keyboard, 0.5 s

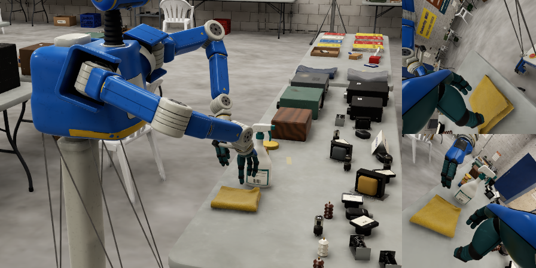R 162 766 1725, 0 100 -1, 49 1 87, 60, tips 15 9 124, 21 84 125, 4 84 125. L 99 780 1924, 28 96 -9, 22 2 97, 60, tips 15 -9 124, 21 -84 125, 4 -84 126. Base. Camera 1670, 0 33 94, 100 0 0

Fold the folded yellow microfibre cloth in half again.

R> a16 r17 s55 e10 L> d5 r28 w17 x1
